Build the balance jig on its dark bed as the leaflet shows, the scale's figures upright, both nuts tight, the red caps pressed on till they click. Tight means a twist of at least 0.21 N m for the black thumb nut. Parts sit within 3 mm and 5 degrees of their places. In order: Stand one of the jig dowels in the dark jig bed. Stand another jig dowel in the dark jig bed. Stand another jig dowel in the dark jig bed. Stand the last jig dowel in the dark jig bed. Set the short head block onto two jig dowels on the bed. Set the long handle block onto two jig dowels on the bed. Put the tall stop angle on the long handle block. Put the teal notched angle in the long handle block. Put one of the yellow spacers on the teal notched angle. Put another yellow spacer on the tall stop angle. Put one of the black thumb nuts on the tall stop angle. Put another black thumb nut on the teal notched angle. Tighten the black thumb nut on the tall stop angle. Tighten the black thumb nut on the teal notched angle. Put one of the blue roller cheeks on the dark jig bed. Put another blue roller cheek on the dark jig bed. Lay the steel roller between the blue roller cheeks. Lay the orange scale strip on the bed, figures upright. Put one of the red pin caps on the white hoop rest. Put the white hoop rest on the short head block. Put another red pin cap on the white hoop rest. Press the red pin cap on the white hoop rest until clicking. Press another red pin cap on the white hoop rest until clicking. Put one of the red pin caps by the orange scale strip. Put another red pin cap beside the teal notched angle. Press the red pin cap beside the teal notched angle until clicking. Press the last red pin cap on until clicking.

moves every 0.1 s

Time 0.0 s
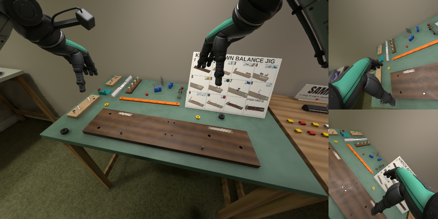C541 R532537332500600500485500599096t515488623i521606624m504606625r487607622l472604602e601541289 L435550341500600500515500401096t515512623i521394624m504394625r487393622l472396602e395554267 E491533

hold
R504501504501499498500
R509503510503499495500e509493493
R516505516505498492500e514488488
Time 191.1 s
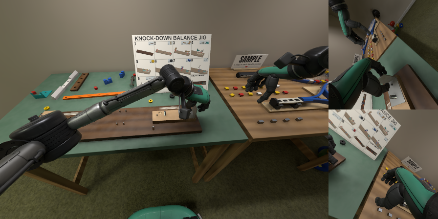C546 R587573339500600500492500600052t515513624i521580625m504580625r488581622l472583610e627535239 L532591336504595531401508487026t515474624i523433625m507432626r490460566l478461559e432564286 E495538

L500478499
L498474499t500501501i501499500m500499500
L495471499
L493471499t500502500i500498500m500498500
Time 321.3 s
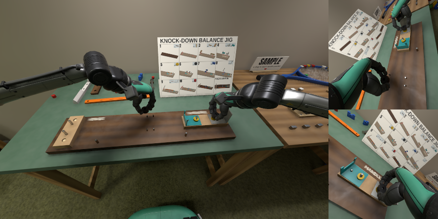C545 R553593330500600500491500600022t515529624i524565625m506567625r490542557l478541552e624540253 L481585329499600500430499429023t516473625i524436625m507434626r490459561l479460556e391541270 E495538

R500500500500533500500t501515496i499495499m500491497l500501499e491504524
R500500500500533500500t501517495i499494498m499490496r499501499
R500500500500533500500
R500500500499532500500t501516495
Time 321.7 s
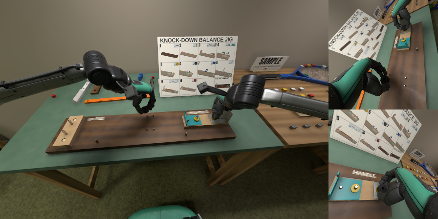C546 R553593330499600501538499592021t515529624i523565624m506567625r490542556l478542551e620543263 L481584329499600500430499429023t516473625i524436625m507434626r490459561l479460556e391541270 E495538

R500500500499529499500i499495499
R500500500500524499500
R500500499500514500500
hold
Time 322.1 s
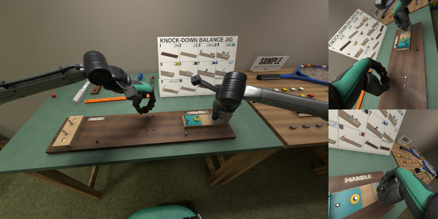C546 R553593330500600501562499578021t515529624i523565625m506567625r489542556l478542551e614545272 L481584329499600500430499429023t516473625i524436625m507434626r490459561l479460556e391541270 E495538

hold
hold
R500499500
Rt501508498i500497499m500495498
Rt500501500i501500500m500499500
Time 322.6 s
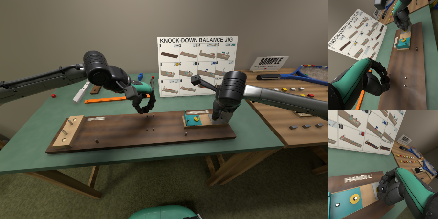C546 R553593330500600500562500578022t515529624i523565625m506567625r489542556l478542551e614545272 L481584329500600500430499429023t516473625i524436625m507434626r490459561l479460556e391541270 E495538

Rt500499500i500501500m500501500
Rt500499500i500502500m500502500
R500500500t500498500i499503500m500502500
Rt500498500i500503500m500503500
Rt500496500i500503500m500503500
Ri500502500m500502500r500499501l500499501
Rt500497500i500502500m500501500r501497503l500500503
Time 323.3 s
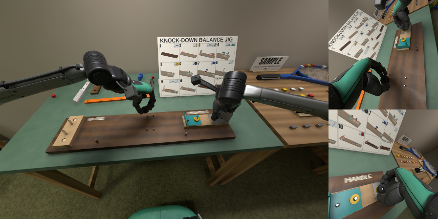C546 R553593330500600501562500578032t515524624i523570625m506572625r489542556l478542551e614545272 L481584329499600500430499429023t516473625i524436625m507434626r490459561l479460556e391541270 E495538

Rt500498500i500502500r500498506l500499504
R500500499500494500500t500498500
R500500499500483500500m500501500r500500503l501498505
R500500499500472500500r500500502l501498503
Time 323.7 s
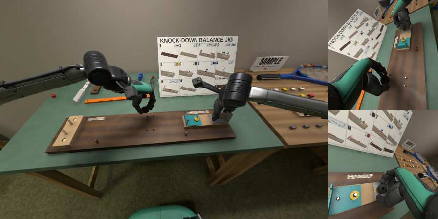C546 R553593330500600500549500587035t515522624i523572625m506572625r490540562l478540557e616545269 L481584329500600500430499429023t516473625i524436625m507434626r490459561l479460556e391541270 E495538

R500499500500465500500r500500502l501499503
R500499500500461500500r500500502
R500499499500460500500r500500502l500500502
R500500499501460500500r500500502l500500501
